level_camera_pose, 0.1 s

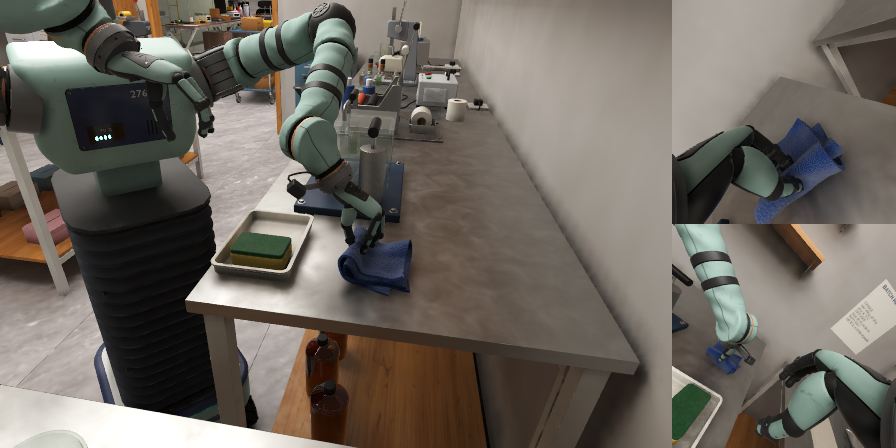R -199 172 568, 28 96 -4, 89 -27 -35, 52, tips 13 7 105, 18 72 105, 4 71 106. L 54 384 617, 0 100 0, -98 0 20, 6, tips 13 -25 106, 19 -42 106, 3 -44 106. Camera 427, 1 48 88, 100 -3 0
R450543392528596496589473465052t500500500i500500500m500500500 L514596404500600500402500520006t500500500i500500500m500500500

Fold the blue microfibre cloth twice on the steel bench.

R450543392528596496589473465053t500499500m500499500 L510598405500600500402500520000t501483495i498509497m500504498
